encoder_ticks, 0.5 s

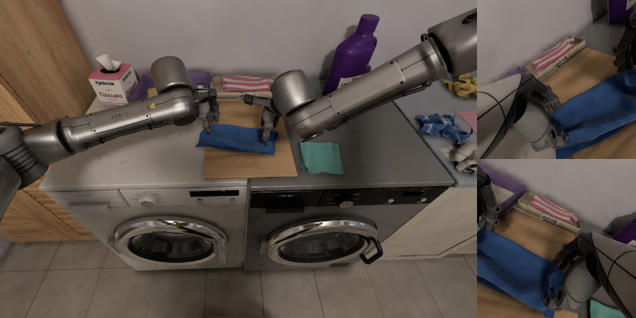R joints 101 47 -119 115 43 -51 127, 666 -81 74, 1 16 -99, 99 -17 -2, 51, tips 13 17 134, 25 85 136, 6 85 135, -11 85 132. L joints 59 44 -60 106 45 -71 67, 696 85 76, -5 -14 -99, -99 17 3, 41, tips 14 -22 134, 25 -79 136, 7 -80 136, -11 -80 132. Torso joints 703. Base. Head 0 49. Camera 135 0 549, 66 0 -76, 0 -100 0
3196,2581,693,3353,2532,1462,3494,51,13,17,134,25,85,136,6,85,135,-11,85,132,2723,2545,1363,3259,2558,1245,2808,41,14,-22,134,25,-79,136,7,-80,136,-11,-80,132,703,0,0,2048,2048,2603

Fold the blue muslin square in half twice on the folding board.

3139,2550,693,3326,2447,1445,3553,56,13,16,134,25,87,136,6,86,135,-11,87,132,2681,2512,1345,3236,2477,1287,2826,41,14,-23,134,25,-79,136,7,-80,136,-11,-80,131,703,0,0,2048,2048,2603
